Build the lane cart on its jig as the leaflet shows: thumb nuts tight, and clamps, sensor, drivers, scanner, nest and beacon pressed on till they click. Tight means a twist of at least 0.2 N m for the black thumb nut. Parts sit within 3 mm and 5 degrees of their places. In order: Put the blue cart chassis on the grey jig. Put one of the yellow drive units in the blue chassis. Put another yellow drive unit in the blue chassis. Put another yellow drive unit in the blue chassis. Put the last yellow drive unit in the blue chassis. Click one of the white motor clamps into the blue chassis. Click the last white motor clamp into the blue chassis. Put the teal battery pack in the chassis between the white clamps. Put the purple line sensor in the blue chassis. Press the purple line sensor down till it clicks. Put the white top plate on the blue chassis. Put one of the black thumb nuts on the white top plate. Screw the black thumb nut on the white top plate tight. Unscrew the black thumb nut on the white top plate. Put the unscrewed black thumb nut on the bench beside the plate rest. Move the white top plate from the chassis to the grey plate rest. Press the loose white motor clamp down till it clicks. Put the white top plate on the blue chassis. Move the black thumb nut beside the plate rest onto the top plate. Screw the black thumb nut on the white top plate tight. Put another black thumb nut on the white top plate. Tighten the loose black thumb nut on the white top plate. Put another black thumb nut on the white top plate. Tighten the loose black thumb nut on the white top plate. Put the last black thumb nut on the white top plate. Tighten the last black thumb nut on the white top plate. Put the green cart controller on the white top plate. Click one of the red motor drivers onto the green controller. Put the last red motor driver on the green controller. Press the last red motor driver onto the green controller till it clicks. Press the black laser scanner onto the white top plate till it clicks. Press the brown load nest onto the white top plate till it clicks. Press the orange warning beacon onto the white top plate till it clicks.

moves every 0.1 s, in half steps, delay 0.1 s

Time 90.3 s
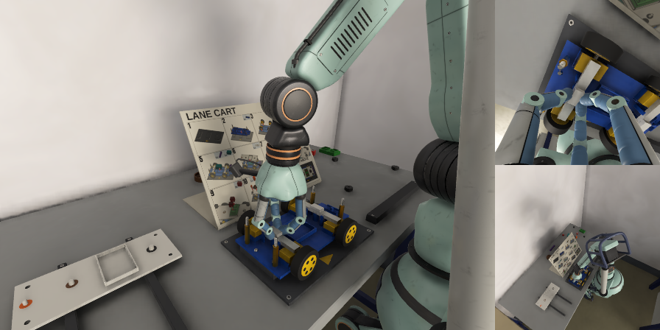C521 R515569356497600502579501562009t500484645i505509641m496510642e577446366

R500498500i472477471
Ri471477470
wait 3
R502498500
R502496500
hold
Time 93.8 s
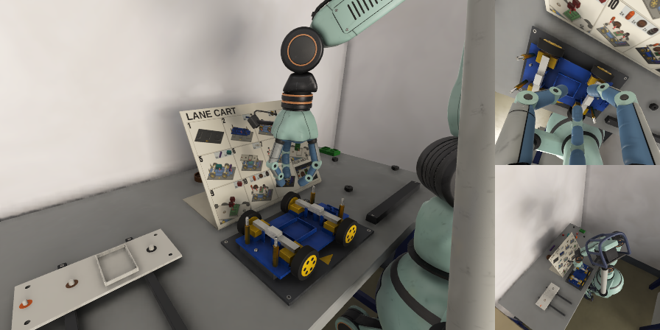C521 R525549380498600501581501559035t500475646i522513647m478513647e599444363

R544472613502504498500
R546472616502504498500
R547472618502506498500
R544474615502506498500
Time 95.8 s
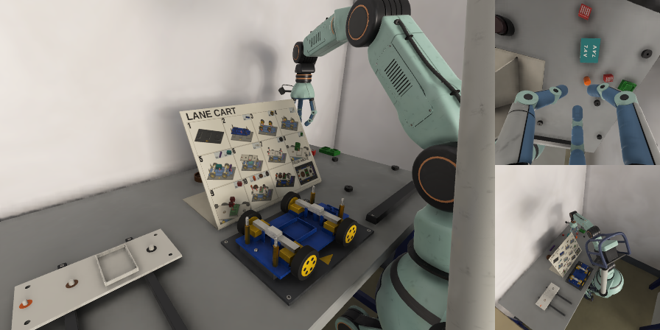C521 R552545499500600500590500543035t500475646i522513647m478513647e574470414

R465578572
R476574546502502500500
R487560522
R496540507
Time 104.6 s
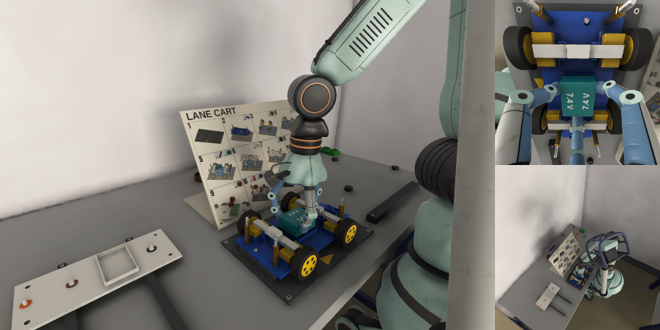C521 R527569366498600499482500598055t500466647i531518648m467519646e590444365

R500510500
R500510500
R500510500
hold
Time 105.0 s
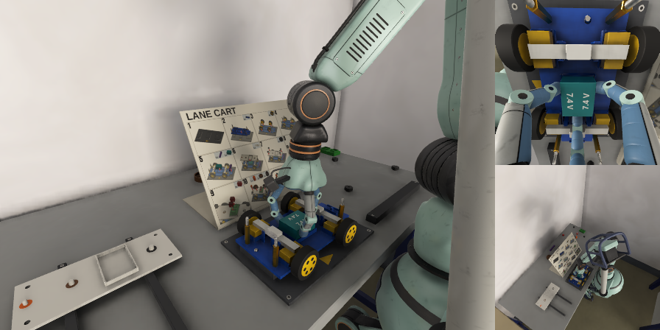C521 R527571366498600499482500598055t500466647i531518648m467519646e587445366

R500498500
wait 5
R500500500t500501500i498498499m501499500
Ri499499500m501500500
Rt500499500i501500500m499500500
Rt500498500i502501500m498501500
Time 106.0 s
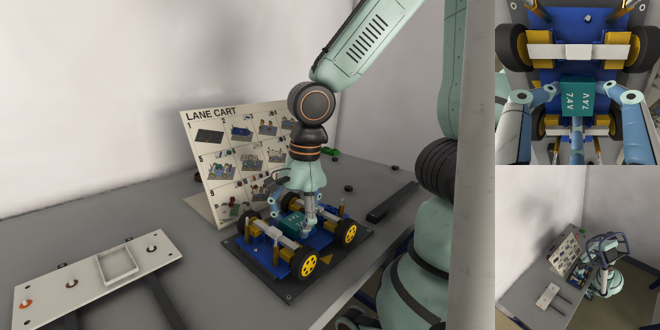C521 R527571366498600499482500598059t500464647i532519648m466519647e587445366

R500500500t500496500i504502500m496502500
Rt500491499i507504499m493504500
Rt500493499i505503499m492505500
Rt500497500i502501499m492505500
Rm492506500
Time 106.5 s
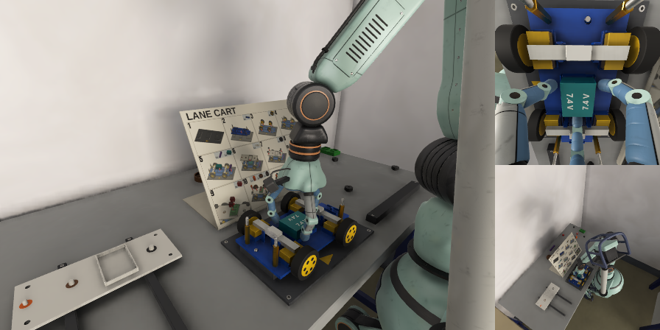C521 R527571366498600499482500598071t500456647i538522647m463521647e587445366

Rt500501500m491506500
R502498502
R502496502m490506500
R504492503m490507499
R504480501m490507499
R504470501m490506499
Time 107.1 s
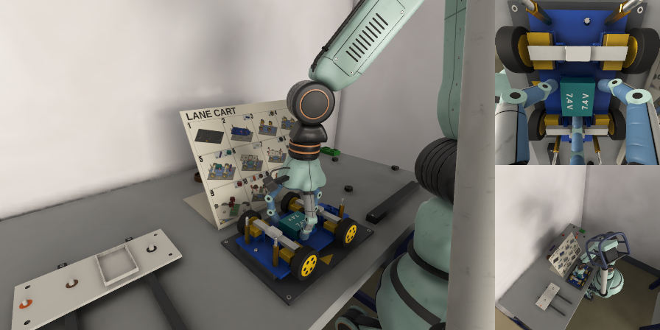C521 R527571366498600499482500598071t500457647i538522647m461522647e588445366

R502466500
R500468500m506496501
R500480500m510494501
hold
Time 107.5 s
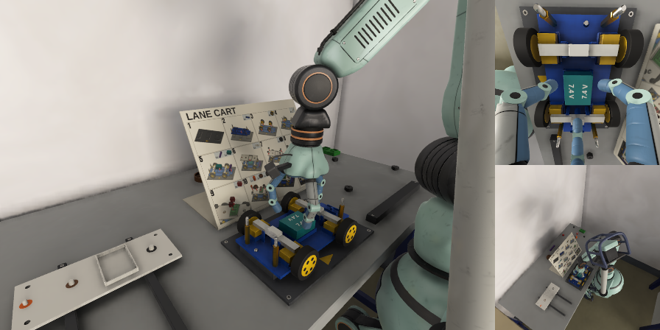C521 R528564366498600499482500598078t500457647i538522647m453527646e594444365

hold
hold
R500470502500494500500t500506500i495497500m505497500
R500440510500488500500t500502500i499499500m502499500
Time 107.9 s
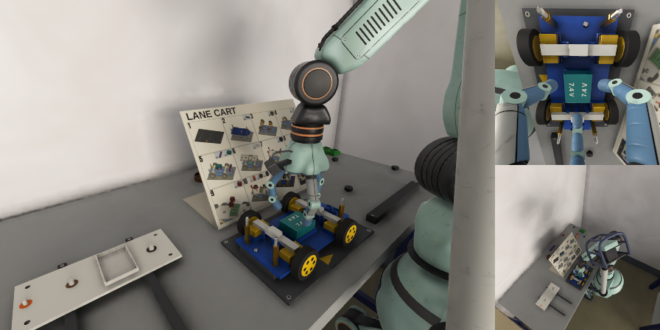C521 R528563366498600499482500598071t500457647i538522647m462522647e595444365

R495422534500480500500t500511498i486492497m514492497
R488418561502474500500t500505500i496497500m504497500
R482420588502470500500t500504500i496498500m504497500
R481432602502470498500t500504499i494497499m506497499
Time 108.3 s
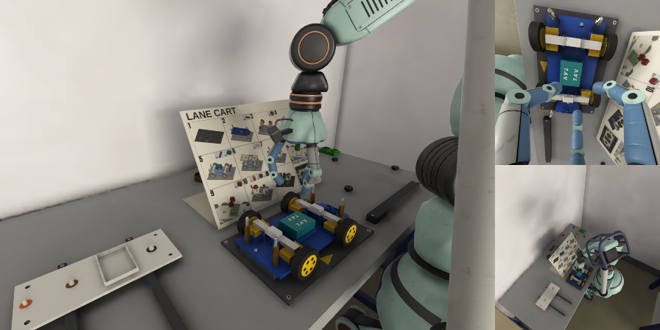C521 R526547373497600499468500595051t500466646i529517646m471517646e604444362

R478438608502470498500t500519494i476486490m524486490
R477438612502468498500t500506499i493496498m507496498
R477438612504468499500t500496502i506503502m494503502
R477438612504468499500i513507505
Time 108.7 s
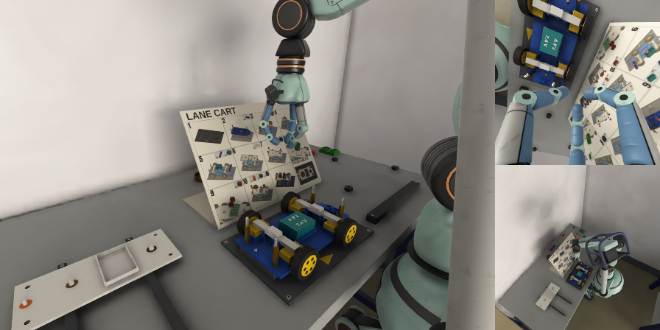C521 R522532396497600499447499585021t500478643i515509641m485509641e597444359

R477436614504468499500t500494502m492505503
R478440610504470499500
R473442611504470501500i501501501
R467448612504468501500
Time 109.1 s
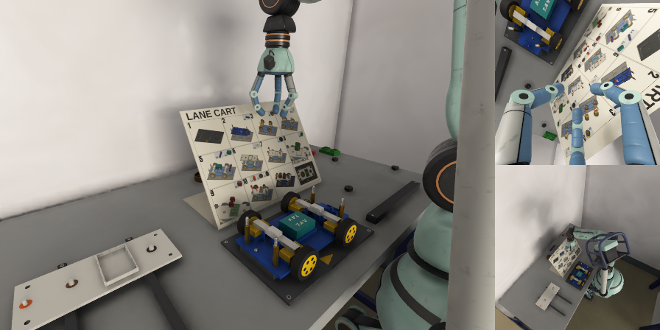C521 R517518420498600500428498570047t500468647i527515646m473516646e585445366

R460460608504468499500
R454474597504472499500
R457486573502478498500
R463498550502484500500
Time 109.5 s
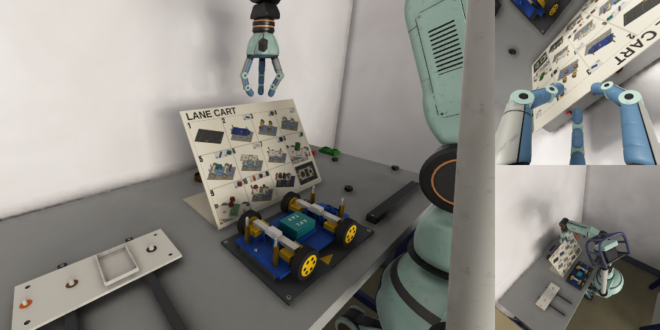C521 R509508442497600501414497551047t500468647i528516647m473516646e571451380

R462510545502484500500
R454524554502480500500
R444552564504474501500
R444580566504468501500
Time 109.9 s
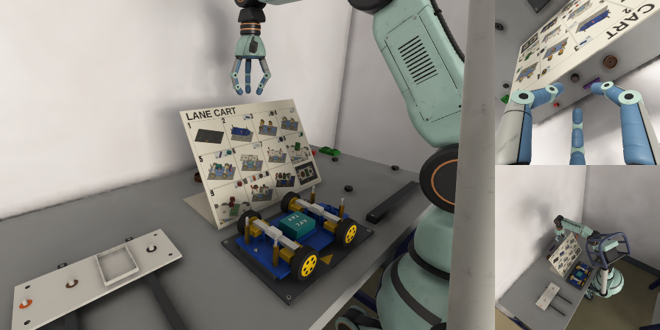C521 R500510454498600501408497539047t500468647i528516647m473516646e561459391

R451598559502466500500
R457610552502466500500
R460616547504468501500
R460614545504470501500
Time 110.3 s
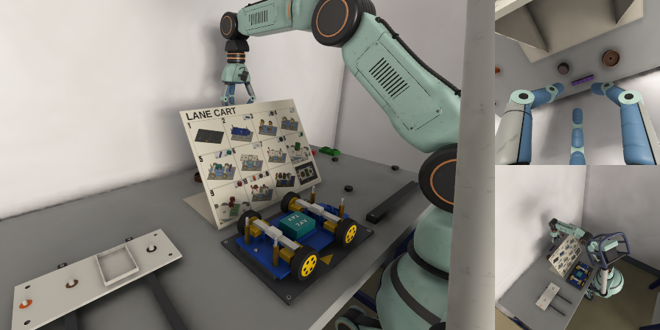C521 R489530467498600502401497515047t500468647i528516647m473516646e550473403

R460614545504470501500
R465614544504470501500
R475598532502476500500
R484580519502482500500
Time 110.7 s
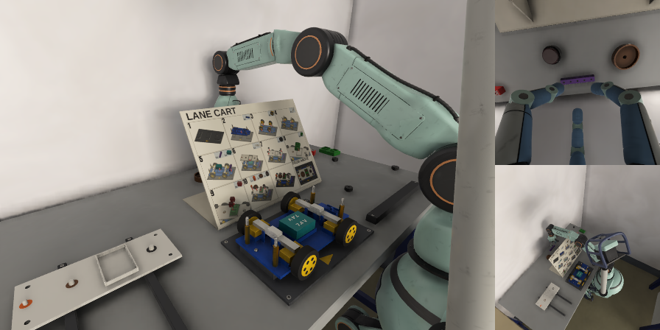C521 R481555477497600503400497492047t500468647i528516647m473516646e542489411

R490558510502488500500
R497534504502494500500
R500514500
hold
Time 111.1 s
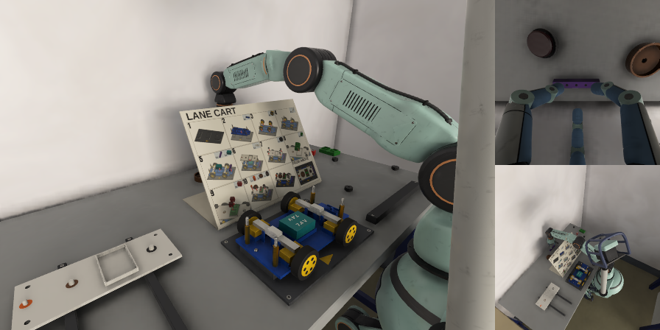C521 R479568479497600503402498482047t500468647i528516647m473516646e539496414

hold
hold
hold
R502520500500498500500
R504540501
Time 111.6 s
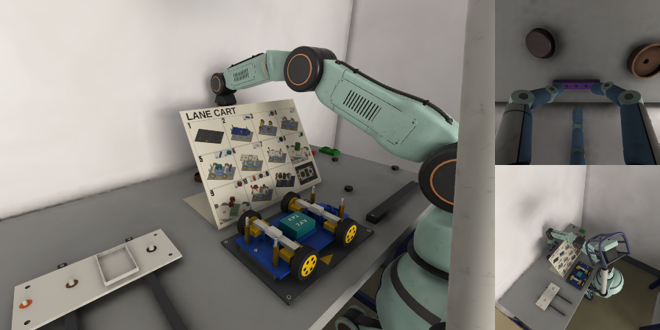C521 R479568479497600504402498482047t500468647i528516647m473516646e539495414

R504548501
R502542500
R500532502
R500520502
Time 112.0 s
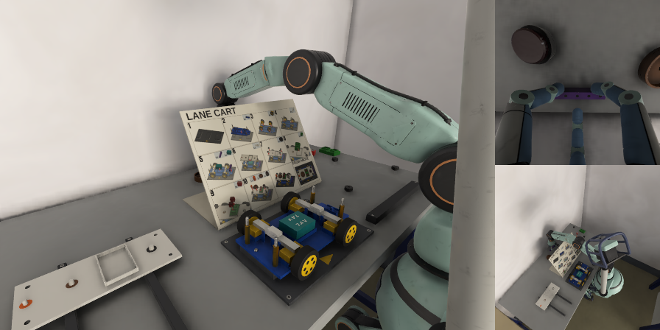C521 R479578480497600503402498481047t500468647i528516647m473516646e539498415

R500510500
hold
hold
hold
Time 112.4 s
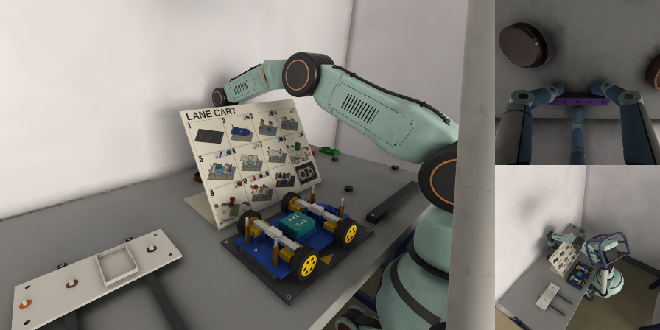C521 R479580480497600504402498481047t500468647i528516647m473516646e539498415

Rt500506500i494497500m505497500
Rt500512500i489494500m510494500
Rt500512500i489494500m510494500
Rt500506500i496497500m505497500
Rt500510496i487492494m512493494
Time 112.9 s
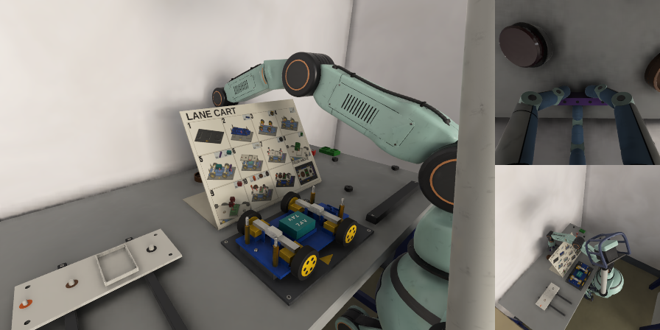C521 R479580480497600504402498481025t500480647i518511647m482511647e539498415

Rt500523488i472483481m528484482
R500494500t500532479i462478466m538478467
R500470500t500526482i468487474m538477466
R500438500t500520488i474493481m531474472
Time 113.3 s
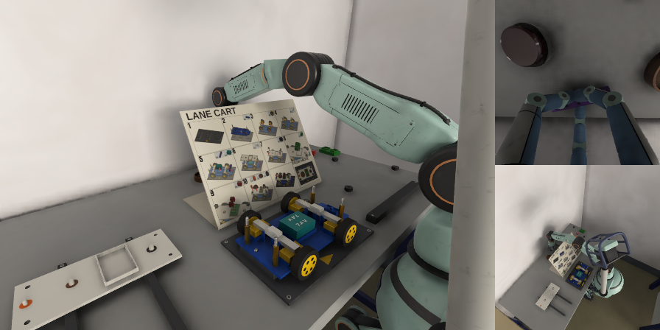C521 R479579480497600504402498481008t500490642i508496639m490514644e539498415

R500404500t500519488i477496485m523473477
R500380500t500517490i478497487m521473480
R500372500t500516491i480499488m519475482
R503370496t500514492i481500490m517476484
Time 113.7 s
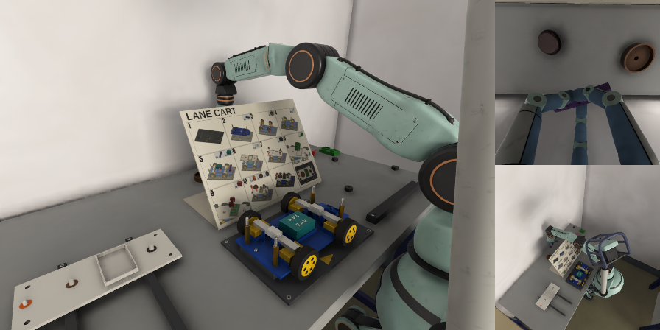C521 R479556480497600504402497481009t500489643i508495639m490513645e540493414

R513372484t500513493i484500492m516477485
R524380470t500511494i486501494m514478487
R533400460t500510494i487502495m513479488
R537420457t500510495i489503496m512480489
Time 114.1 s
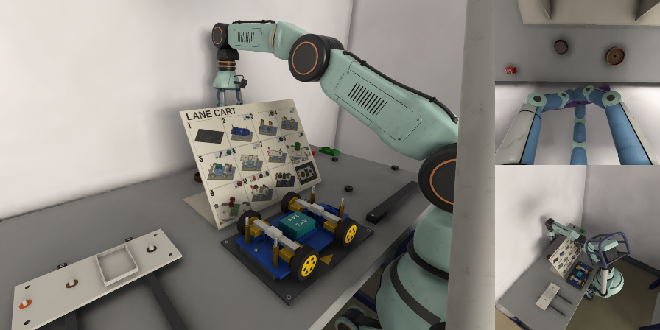C521 R483529475497600504402497481009t500488644i508495640m487512645e542489412

R532444462t500509495i490504496m512482490
R528462465t500509496i491504497m512483491
R538456455t500508496
R554446437i492503498m513485491
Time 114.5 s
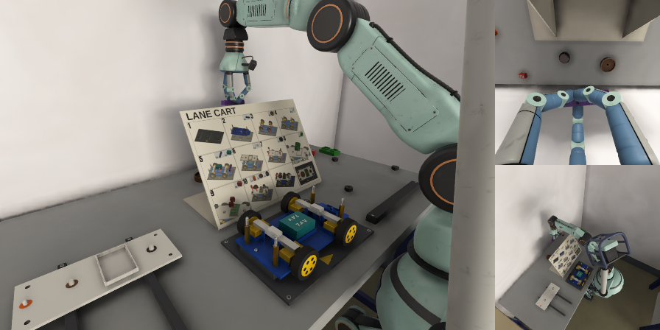C521 R490518466497600504402498481010t500488644i507496640m484510646e549474403

R565448423t500507496i493504498m513486491
R565462421t500507497i494504499m512487492
R551478439t500506497i495505499m511487492
R537494457498498500500
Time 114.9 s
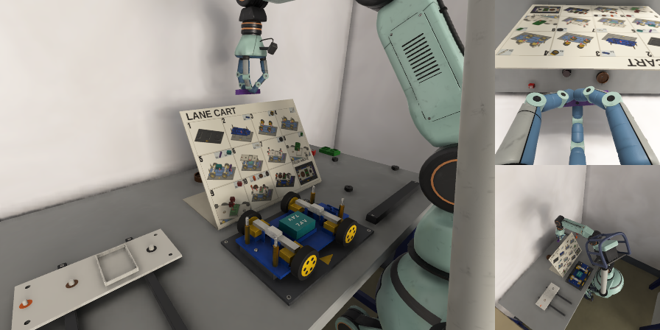C521 R504508451496600504402497481011t500487644i508497641m484510647e564456388

R542508455498490498500t500505497i496505499m510488493
R559518443500478498500
R577536432498456498500t500506497i495504499m512488492
R585554432498434498500t500507497i493503498m514487491
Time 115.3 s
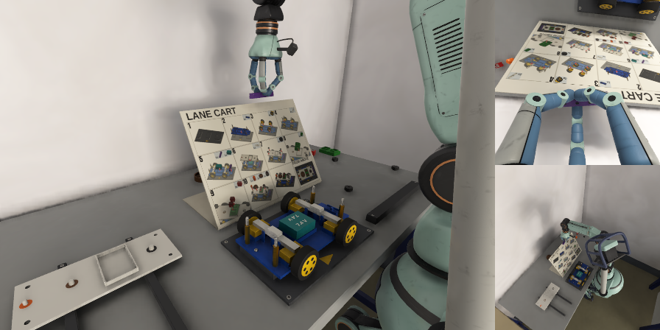C521 R514511439496600504405498469011t500487644i508498641m483509647e575449376

R588572438498416498500t500508496i492501497m516486490
R585584446498410498500
R572596456498416498500i492502497m515487490
R554598466498430498500t500507497i493502498m514488491
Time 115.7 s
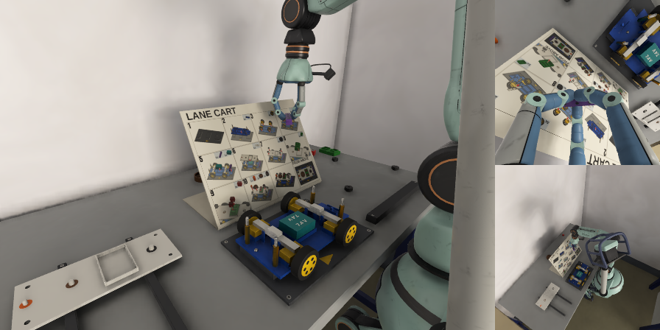C521 R533528427496600501440498420010t500488644i507498641m483509647e588444362

R533584478498452500500
R514558491500476500500
R504534499t500506497i494503498m513489492
Ri495503499m512489493
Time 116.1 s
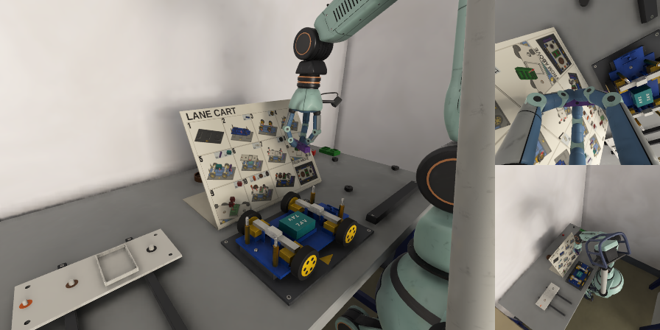C521 R539544423496600499467498405010t500488644i507498641m483509647e589444360

R500500500t500505497i496504499m511490493
Ri497504500m511490494
Rt500504498m511491494 B499501500
Rt500505498i495503499m513489493 B493505500
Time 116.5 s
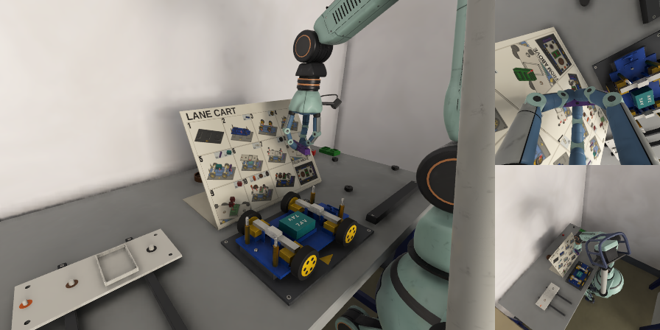C521 R539544423496600500467498406011t500488644i508498641m483510647e589444361

Rt500506497i494502498m514489492 B483513500
B473520500
Ri495503498m513490493 B467525499
B468525499
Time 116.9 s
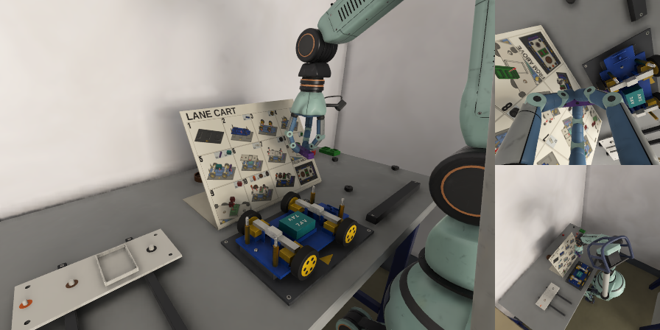C521 R540544412496600499467498406011t500488644i508498641m483510647e589444353

B474520500
Rm514489492 B485512500
Rt500506497i493502498m515488491
R499502506498500500500t500507497
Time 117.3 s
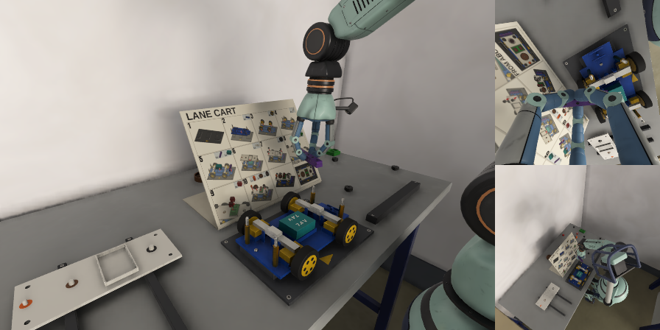C521 R540544399496600500467499406011t500488644i508498641m483510647e590444338

hold
hold
Rt500506497i494502498m513489493
Rt500505497i495503498m512490493
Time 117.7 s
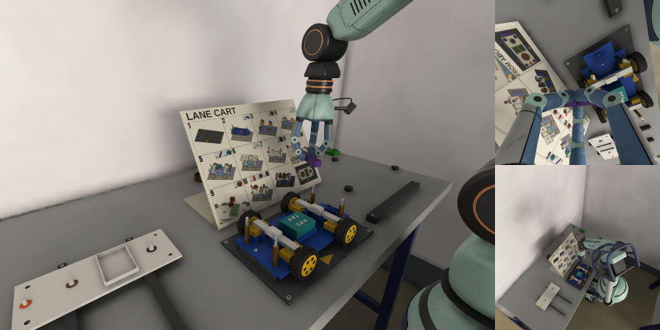C521 R540544400496600499467498406010t500488644i508498641m483511647e589444339

Rt500504498i496503499m511490494
Ri496504500m511491494
Ri496503499m512490493
Ri495503499
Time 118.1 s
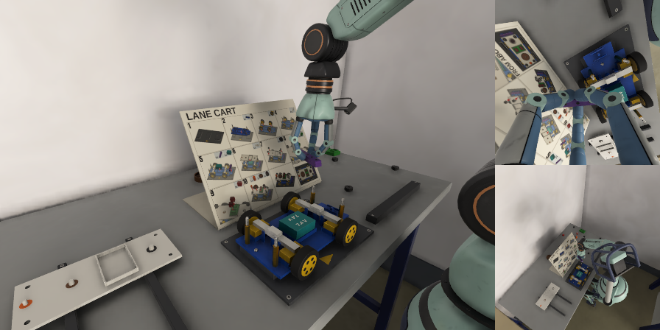C521 R540544400496600499467498406011t500488644i508499641m483511647e589444339

R507508495500494500500m511491494
R522526484500482500500
R538544473500468500500
R548556467500460502500i496504500
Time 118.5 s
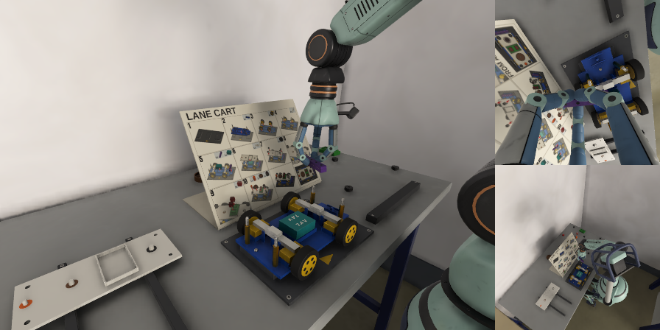C521 R543548398496600499476498403011t500488644i508499641m483511647e590444338

R546556466500460502500
R536542475500470500500
R526540481500476500500t500504498m510491494
R521552486500474500500m510491495
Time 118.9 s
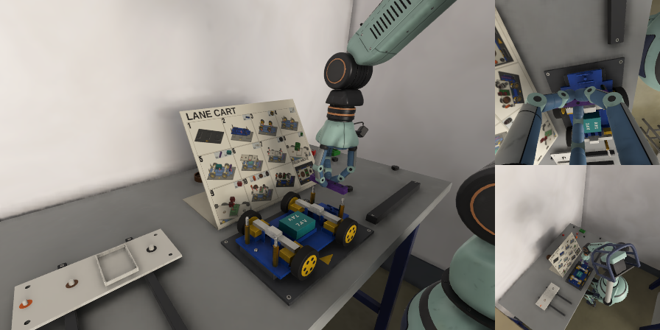C521 R552559392496600498502498400011t500488644i508499642m483511647e591444335

R517554487500474500500t500503498
R509540494500482500500
R504524499500492500500
Rm512491494
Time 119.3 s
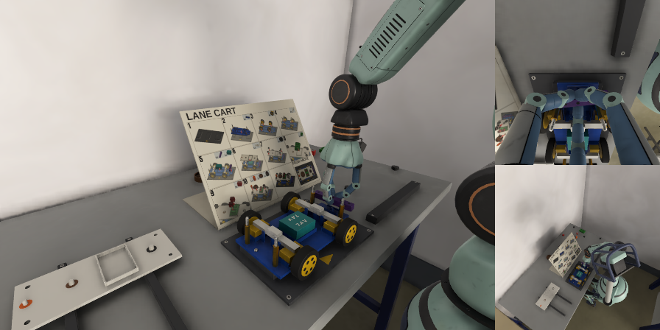C521 R555570390496600497518497402011t500488644i508499642m483511647e588444339

Rt499504498i495503499m513490493
hold
hold
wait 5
R500504500496508499500
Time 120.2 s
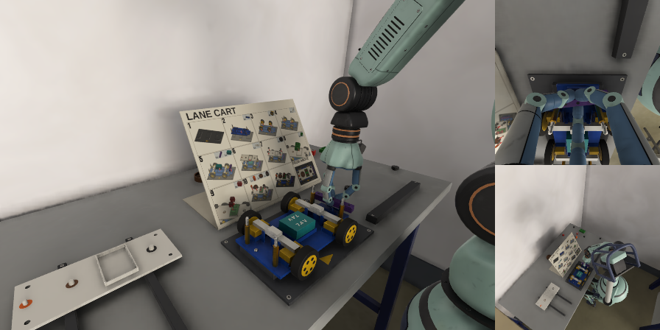C521 R555570390496600497518498402011t500488644i508499642m483511647e588444340

R502506500492518500500
R502504502494518501500
R500502500496512499500
R500502500
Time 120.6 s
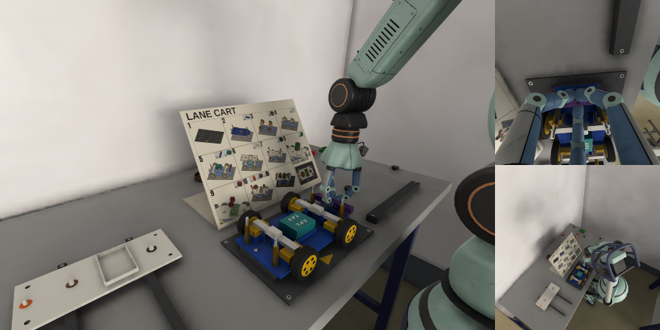C521 R555571390496600493509494401011t500488644i508499642m483511647e586445342

Rt499504498i495503498m513491493
hold
hold
Rt499505498i494502498
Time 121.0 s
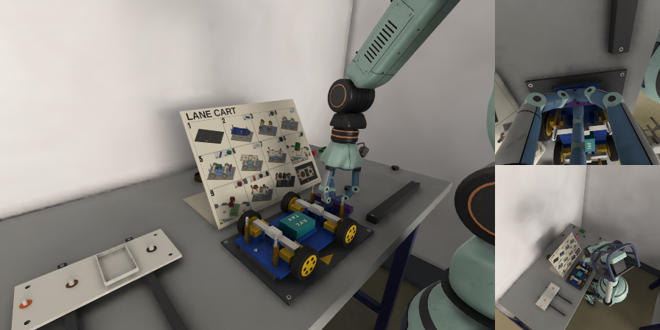C521 R555571390496600492507493400011t500488644i508499641m484511647e586445343

Rt499505497i493502497m514490492
hold
Rt499505497
Ri492502497m514489492
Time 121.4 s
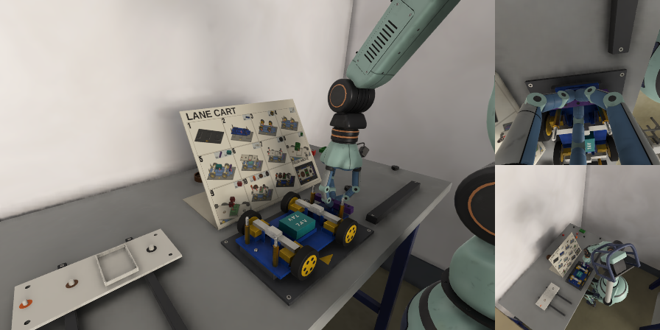C521 R555571390496600492507493400010t500488643i508499641m484512647e586445343

Rt499507497i490501496m516488491
R500500500500502500500i489500495m517487490
R500502498498504500500t499507496
R500504498498504500500i490501496m515488491
R500504500498502500500t499506497i492502497m514489492
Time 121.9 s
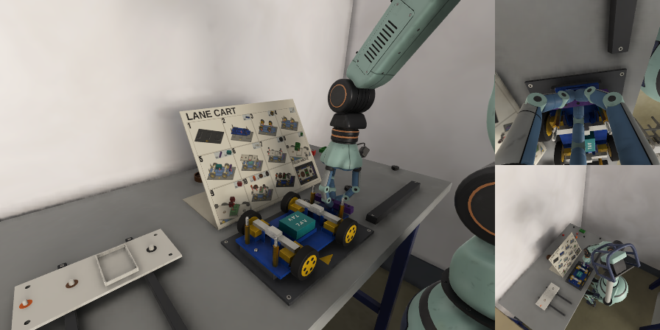C521 R556571390496600492505492400010t500489643i508498641m484512647e586445344

Rt499505497
R500506500
R500510500
R500510500
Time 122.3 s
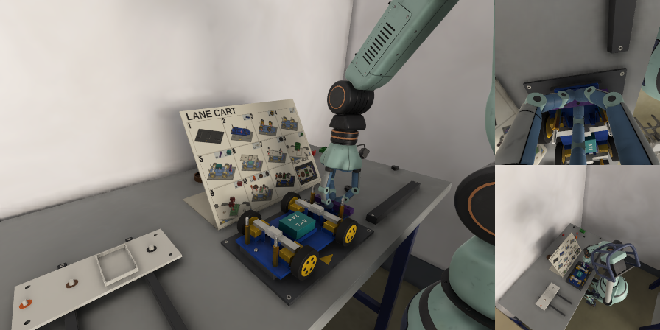C521 R556572390496600491504491400010t500488643i508498641m484512647e585445344

R500512500t499506497i491502497m516488491
R502512500
Rt499507497i490501496m517487490
R500500500t499506497i489500495
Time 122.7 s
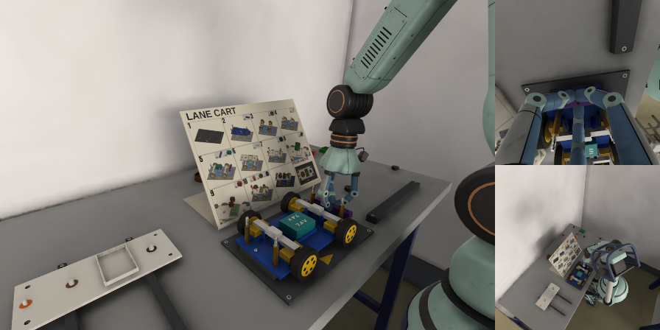C521 R555574390496600491504491400010t500489643i508499641m484512647e584446346

hold
Rt499507497i489501495
Rt499507497
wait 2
R502500500t500503499i494500498m509493496
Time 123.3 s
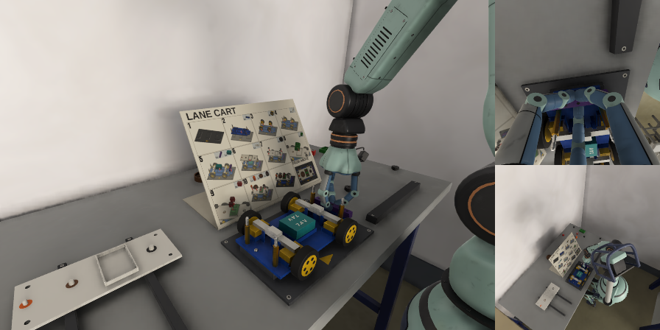C521 R555574390496600491504491400010t500489643i508499641m484512647e584446346

Rt500500499i499500500m501500500
Rt500498500i502501500m498501500
Rt500496500i504502500m497502499
Rt500493501i508506502m496501499
